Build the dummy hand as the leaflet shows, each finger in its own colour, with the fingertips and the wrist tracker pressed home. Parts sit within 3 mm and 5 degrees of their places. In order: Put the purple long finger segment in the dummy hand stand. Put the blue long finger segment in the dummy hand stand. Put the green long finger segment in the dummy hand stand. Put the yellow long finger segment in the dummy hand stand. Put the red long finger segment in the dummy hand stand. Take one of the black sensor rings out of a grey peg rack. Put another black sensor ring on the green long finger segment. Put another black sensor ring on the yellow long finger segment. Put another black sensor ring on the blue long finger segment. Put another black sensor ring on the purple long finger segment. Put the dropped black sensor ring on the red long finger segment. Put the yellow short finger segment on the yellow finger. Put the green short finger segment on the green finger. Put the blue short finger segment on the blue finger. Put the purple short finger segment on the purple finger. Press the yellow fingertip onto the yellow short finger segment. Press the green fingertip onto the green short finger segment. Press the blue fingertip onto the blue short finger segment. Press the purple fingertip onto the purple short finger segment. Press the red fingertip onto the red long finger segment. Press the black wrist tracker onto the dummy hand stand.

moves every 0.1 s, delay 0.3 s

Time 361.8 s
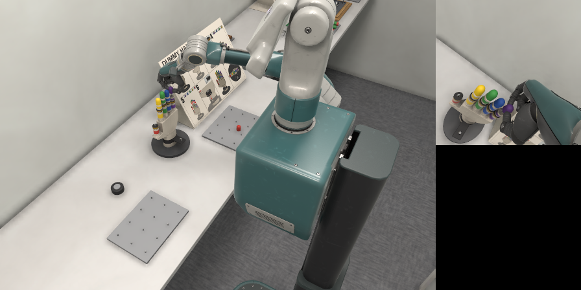C546 R459706516499600502415498553005t518532607i518560608m506545563r490543556l478541550e563668493

hold
R500500499
R500501499500500499500
R501502499499500499500
R501502499
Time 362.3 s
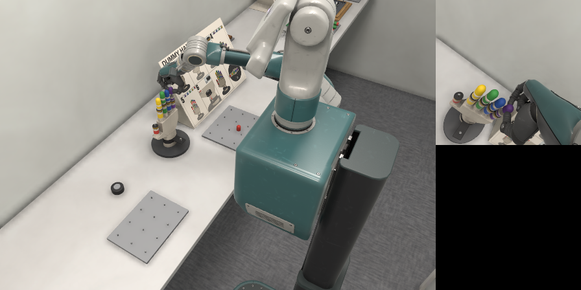C546 R459707516499600502415498553005t517532606i518560608m506545563r490543556l478541550e563668493

R501502499
hold
R500501498
R500501498
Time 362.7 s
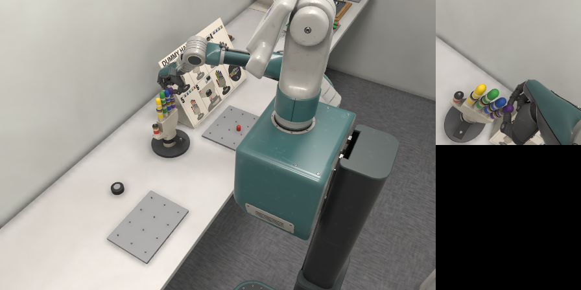C546 R459708516500600501415499553005t517532606i518560608m506545563r490543556l478541550e562668493

R500501498
R501501498
R501501499
R501501499
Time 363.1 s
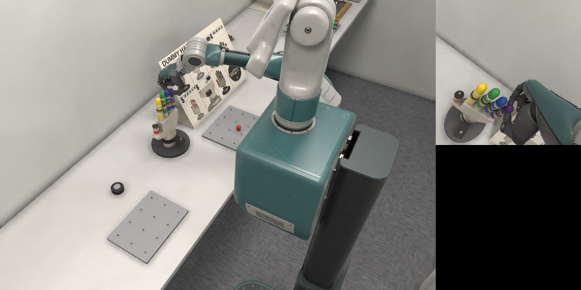C546 R459709516500600501415499553005t517532606i518560608m506545563r490543556l478541550e562669493

hold
R500501498
hold
hold
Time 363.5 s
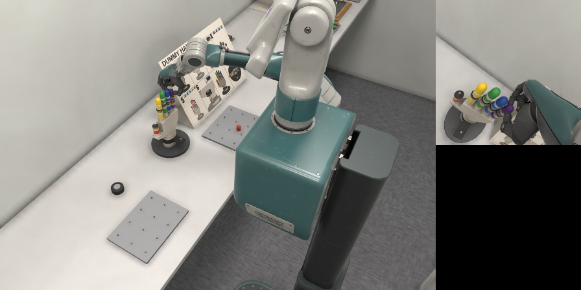C546 R459709516500600501415499553005t517533606i518560608m506545563r490543556l478541550e563669493

hold
R500501499t500506497i501491496m500500501r500500501l500500501
Rt501511494i502487493
R501502499t502512494i503486493
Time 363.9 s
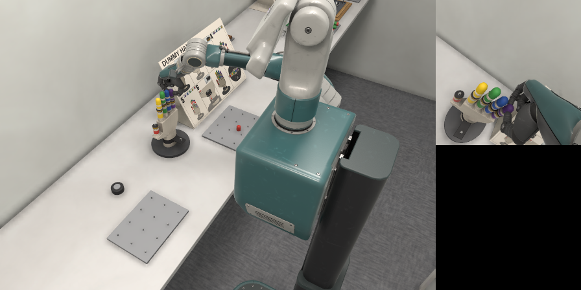C546 R459709516500600501415499553005t517533606i518560608m506545563r490543556l478541550e562669493

R501504499t502513493i503485492m500500499r500500499
R501505499
R501507497
R501508498500500499500
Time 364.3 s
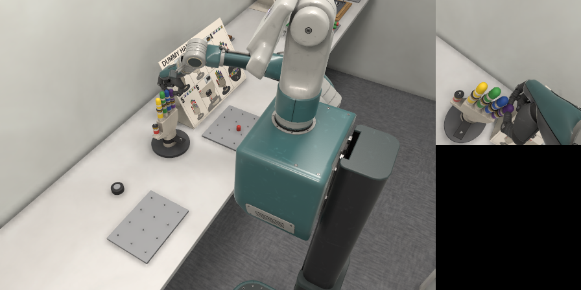C546 R459710516500600501415499553004t516533606i521559608m506545564r490543557l478541551e562669493

R501509498
R501509498
R501509498
hold
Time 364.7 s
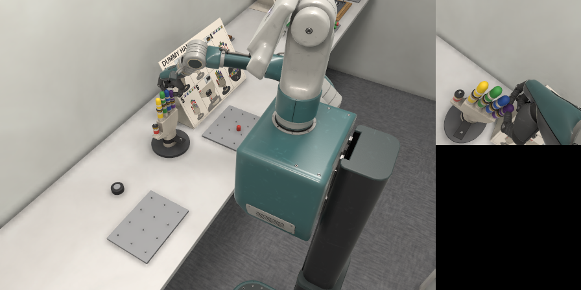C546 R459711516500600501415499553004t516533606i519560608m506545563r490543556l478541551e562669492

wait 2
R501506499
R501504499
R501502499
R501500499
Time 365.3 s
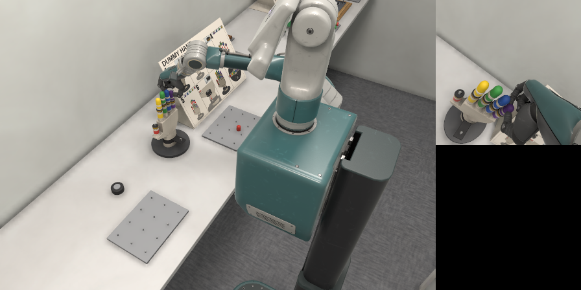C546 R459711516499600501415499553004t516533606i519560608m506545563r490543556l478541551e562670492

R501499499
R501497499
R501496499
R501496498
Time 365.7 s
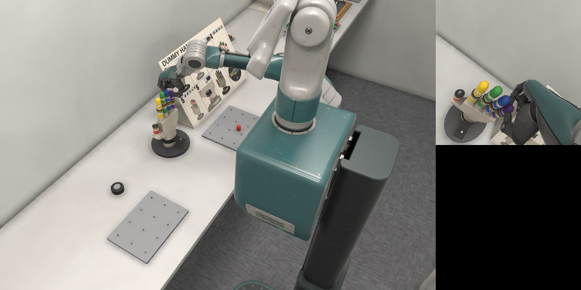C546 R459711516500600501415500553004t516533606i519560608m506545563r490543556l478541551e562670492

hold
hold
Rt502507497i501492496
Rt500500499i500499500
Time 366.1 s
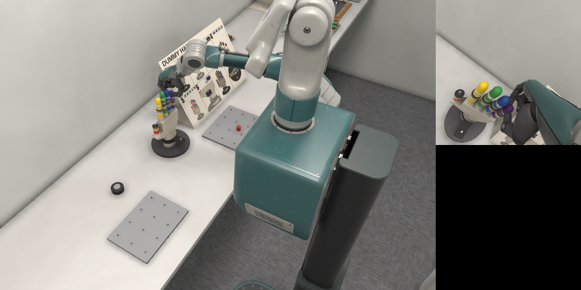C546 R459711516501600501415500553004t516533607i519559608m506545563r490543556l478541551e562669493

Rt500499500i500501500
Rt500498500i500502500
Rt500497500i500502499
Rt500497500i500502499
Rt500492501i499509499m500499504r500500503l500499501
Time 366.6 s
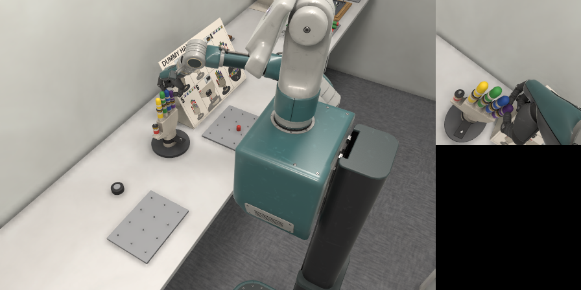C546 R459710516500600501415500553006t517532607i519561609m506545563r490543556l478541551e562669493

Rt500495501i498508499m500498507r500499504l501497503
Rt500497499i498505499m500498508r500498507l501498505
Rm500500506l501499503
Rm500500505r500501503l500500502
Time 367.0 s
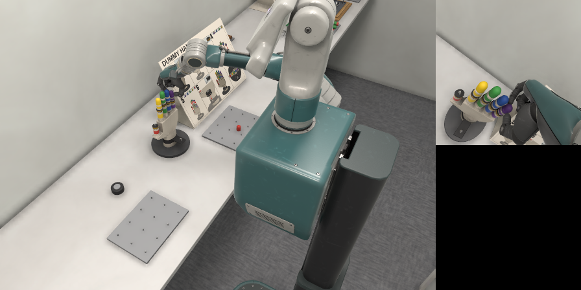C546 R460710516500600501415500553012t516528607i519565608m506545563r490543557l478541551e562669493

Rr500500502l500500502
Rm500500502r500500502
Rr500499502
Rl500500502
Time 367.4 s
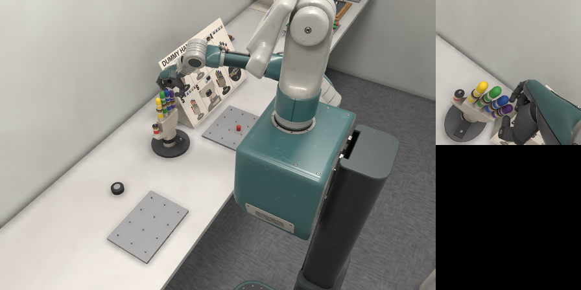C546 R460710516500600501415500553017t517525606i517570608m506543572r490541563l479539556e562669493

R500498499
R500495499r500500501
R500489499
R500483499
R505479498501500500500
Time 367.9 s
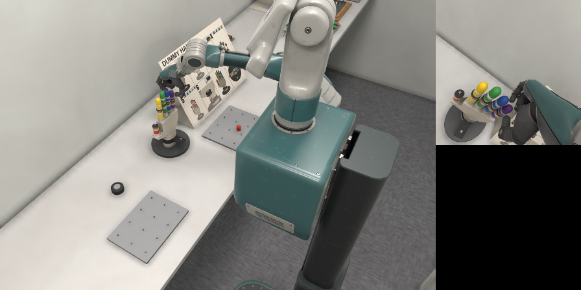C546 R459710516500600501415500553017t517525606i517570608m506543574r490540565l478539559e562669493

R513478495502500499500
R523483491504500498500
R531493487505501497500
R536502487506501496500e533477500
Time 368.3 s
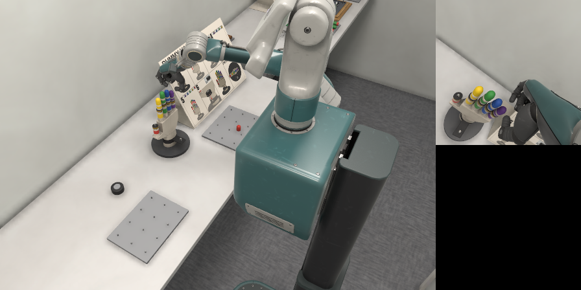C546 R461703516500600502415499553017t517525606i517570608m506543574r490541566l478539559e562667493

R537505489507501495500
R536510492507501495500
R534515495508501494500
R531521500509501493500
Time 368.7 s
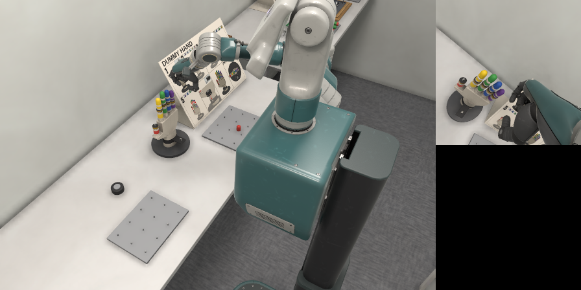C546 R474700512505599510416499554017t517525606i517570608m506543574r490541566l478539559e574659494

R527525505509500493500
R525527508510500493500
R525528509510501493500
R525528508510501493500
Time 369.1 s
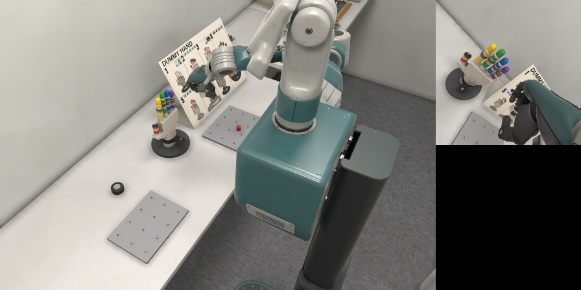C546 R489708512514597522416499555017t517525606i517570608m506543574r490541566l478539559e584650493

R526528508510501493500
R526528508510501493500
R526528508510500493500
R525529508510500493500
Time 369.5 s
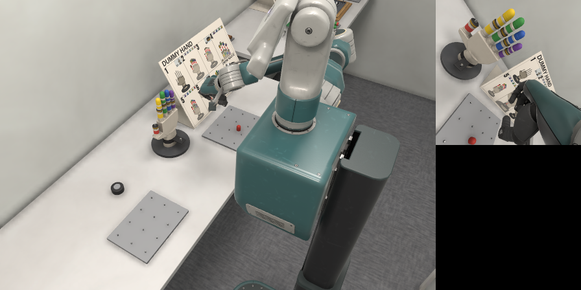C546 R499720517523590536417500555017t517525606i517570608m506543574r490541566l478539559e587649492

R525529509510501494500
R525529509510501494500
R524530509510501493500
R520532507508500494500
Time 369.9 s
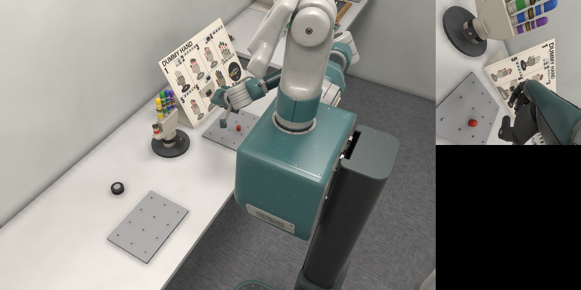C546 R510730521531583547417500556017t517525606i517570608m506543574r490541566l478539559e589651491

R514533504506500496500
R509531502504500498500
R505526500
R502520499
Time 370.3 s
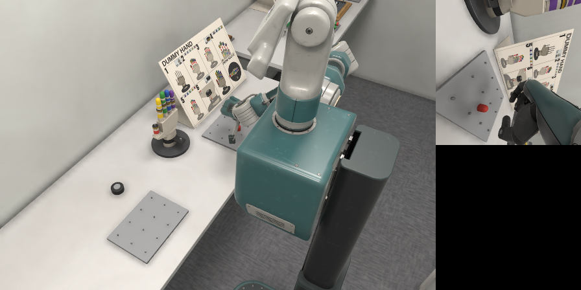C546 R520745526539572557417500556017t517525606i517570608m506543574r490541566l478539559e589659489

R501515498
R501511499
R501508499
R500504499
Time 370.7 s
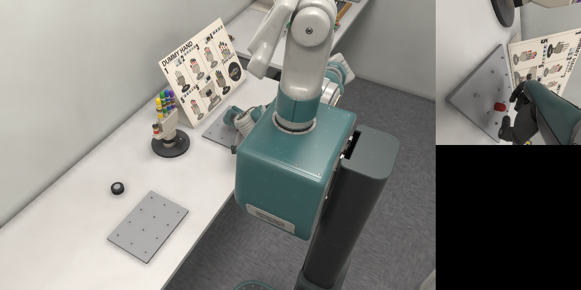C546 R522756527540570559418500557017t517525606i517570608m506543574r490541566l478539559e587667486

hold
hold
hold
R501500499t501505500i501495500
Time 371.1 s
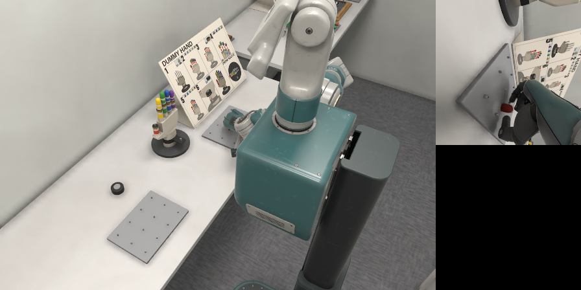C546 R522759527540570559418499557017t517525606i517570608m506543574r490541566l478539559e587670485

R501501500
R501501500i501495500
Ri500495500
Ri500495500
Rt500501500i500495500
Rt500503500i501495500
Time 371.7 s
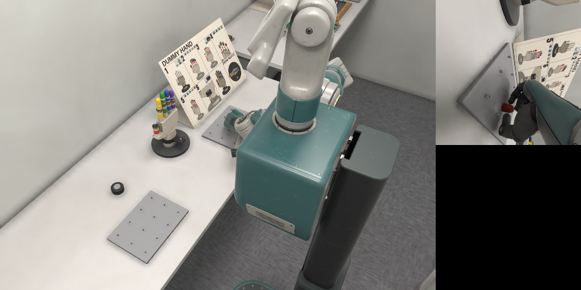C546 R523759527540570559418499557010t517529606i518565608m506543574r490541566l478539559e587670485

Rt500504500i501495500
Rt500500499i500499499
Rt500502499i500497498m500500498r500500498l501500499
Rt501504498i501496497m500500497r500500497l501501497
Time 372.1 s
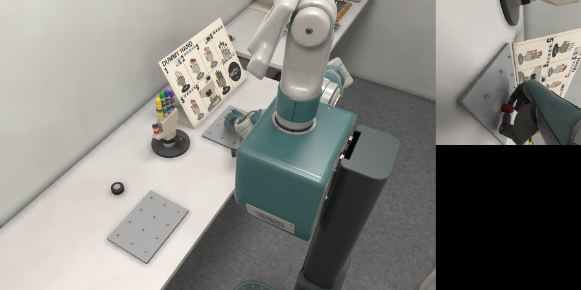C546 R522759527540570559418499557006t517530606i518560608m506543574r490541566l478539559e587670485

Rm500500497
Rt501504498i501495498m500500497r500500497l501500497
R500497499m500500497r500500497l500500498
R500493499m500500497l500500498
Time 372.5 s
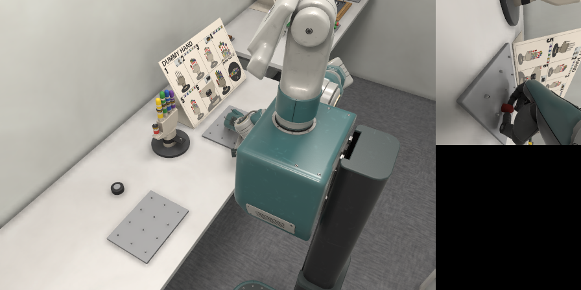C546 R523759527540570559418499557005t518532606i518560608m506543572r490541565l479539558e587670485

R500487500t500503499m500500497r500500497l500500498
R501483499
R500477498m500500497r500501497l500501498
R497472496
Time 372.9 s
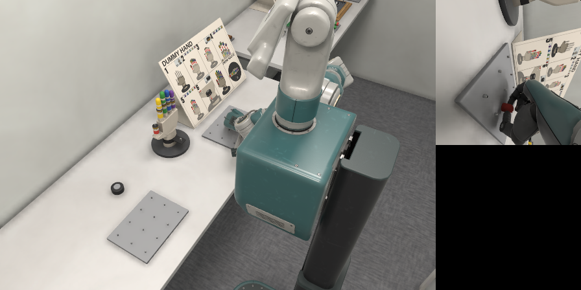C546 R522759527540570559418499557004t518533606i518560608m506543569r490540561l479540555e587669485

R490470491m500500497r500501498l500501498
R483472485
R477476480501499500500t499503498m500501498r500501498l500501499e493501503
R473480476
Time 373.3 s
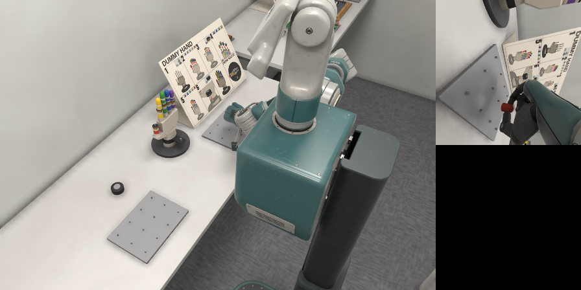C546 R522749527540570559418499557004t518533606i518560608m506543565r490541558l479540552e588663487

R472482474500499500500
R472482473500498500500
R472482473
R472482474500499500500
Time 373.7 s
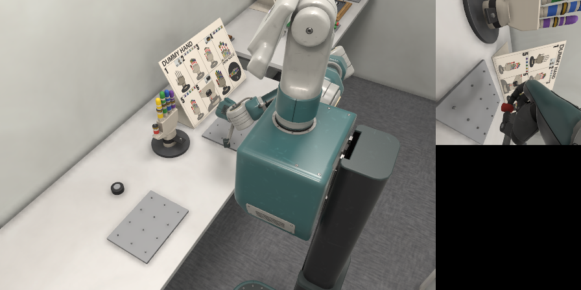C546 R513739519539570560417499556004t518533606i518560608m506544563r490542556l478542551e586663488

R472482474500499500500
R472483473
R472483473500498500500
R472482474
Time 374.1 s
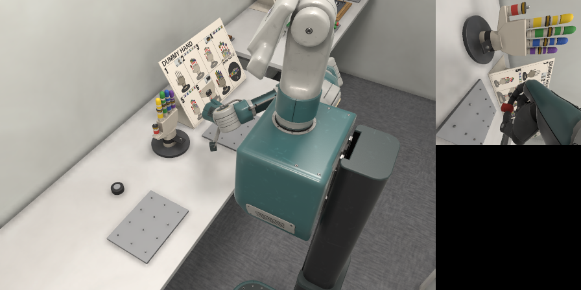C546 R502732509538570561416499554004t518533606i518560608m506544563r490542556l478542551e579672487

R472482474501499501500e470516496
R472483473501499501500
R472483474
R472484474500498500500
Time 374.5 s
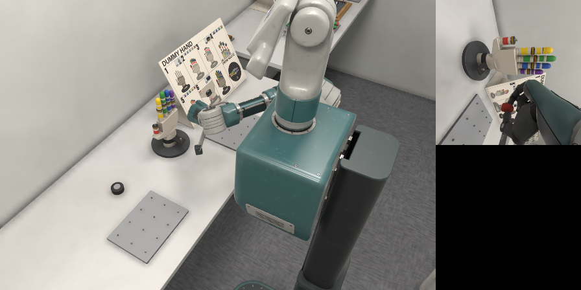C546 R489724497537570561415499552004t518533606i518560608m506544563r490542556l478542551e569681485

R469485479
R466487485
R463491497500499500500
R460496507
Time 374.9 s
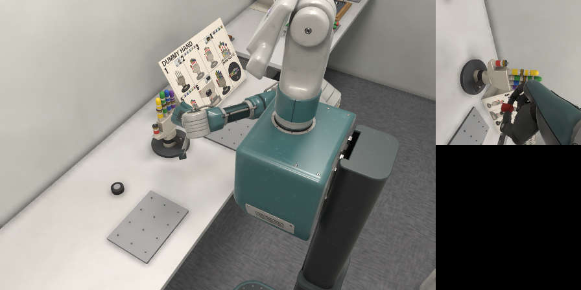C546 R476717486535570562414498551004t518533606i518560608m506544563r490542556l478542551e554688482

R462499513
R466500514e475495498
R472501514
R478504512
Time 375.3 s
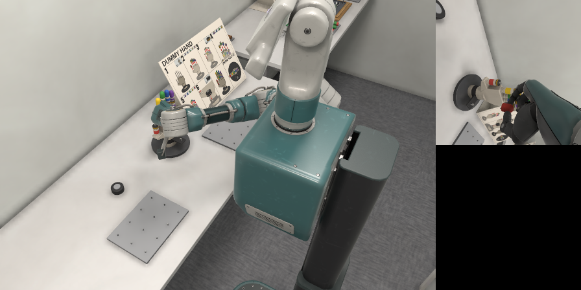C546 R461713485534570563413498549004t518533606i518560608m506544563r490542556l478542551e539691478

R487507510
R494509508
R499508506
R501506504
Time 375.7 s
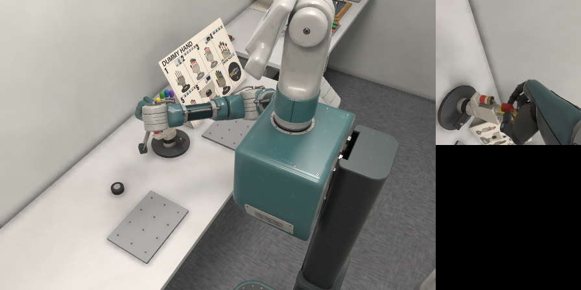C546 R448714491535570563413499550004t518533606i518560608m506544563r490542556l478542551e530689477

R501504503
R500504502
R500503502
R500503501
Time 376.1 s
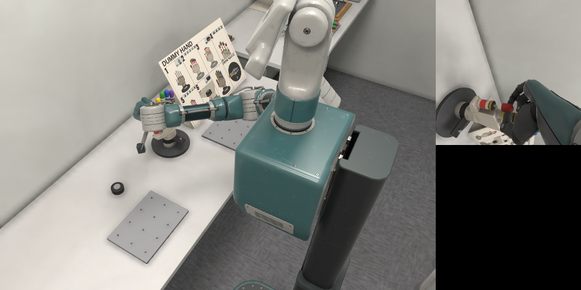C546 R446718494534570563413498549004t518533606i518560608m506544563r490542556l478542551e530690477

R501501500
hold
hold
hold
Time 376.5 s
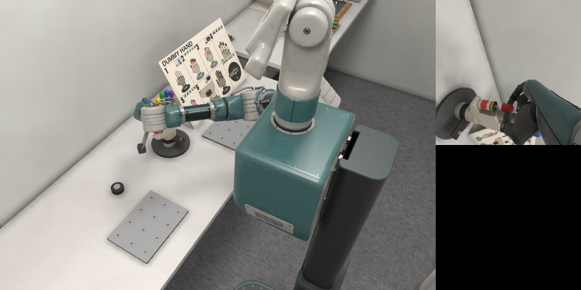C546 R446720495534570563413498549004t518533606i518560608m506544563r490542556l478542551e530690477

R501501498501500501500
R501502498
R501502498501501501500
R501502498502501501500
R501502497
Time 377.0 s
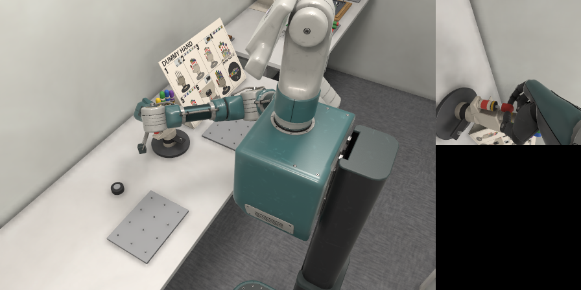C546 R446720495533570563413497549004t518533606i518560608m506544563r490542556l478542551e531690477

R501501498
R501501499t501502499i501494497m500501500r499501500
hold
R500501499
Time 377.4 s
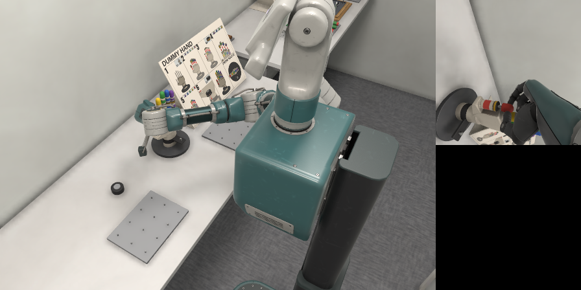C546 R447721495533569564413495550004t518533606i518560608m506544563r490542556l478542551e531691476

R500502498
hold
R501502498
hold
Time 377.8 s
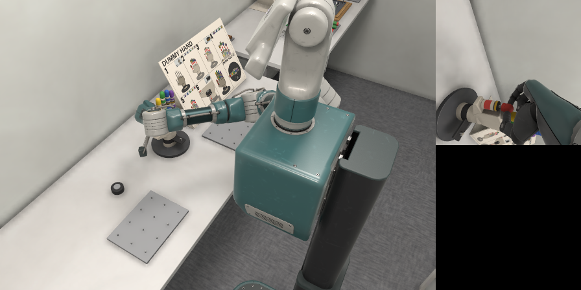C546 R447721495533569564413495550005t518533606i518560608m506545563r490543556l478542551e531691476

hold
hold
R501501499
R501501500
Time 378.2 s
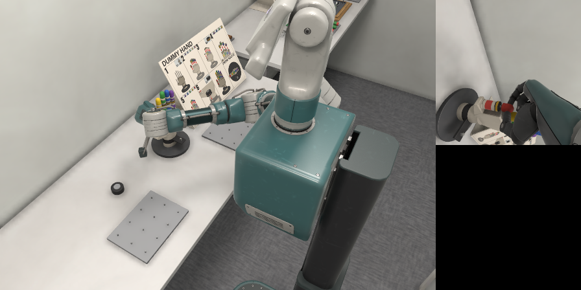C546 R447722495533569564414495550005t518533606i518560608m506545563r490543556l478542551e531691476

R501501501
hold
hold
R500500500
hold
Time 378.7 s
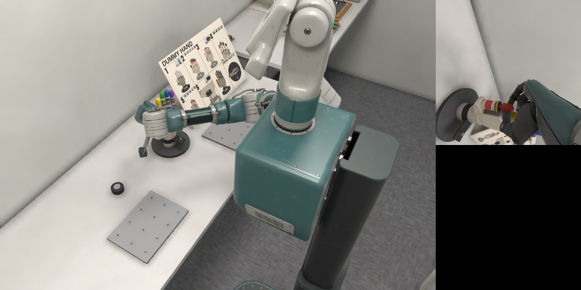C546 R447722495533569564413495550005t518533606i518560608m506545563r490543556l478542551e531691476

hold
Rt500504499i501493497
Rt500508496i502489494m500499501r500500501l500500501
R500501500t501512494i503486492
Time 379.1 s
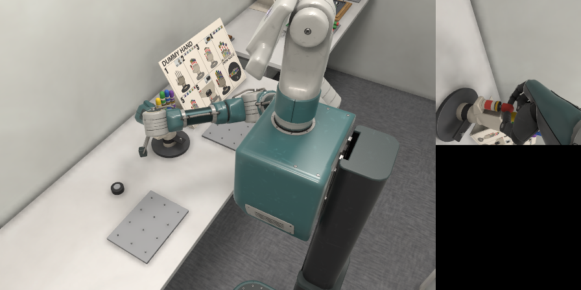C546 R447722496533569564413495550004t518533606i518560608m506545563r490543556l478542551e531691476

R500502500r500500499
R500503499t502513494i503486492m500500499l500500499
R500503499
R501504500
R501504500
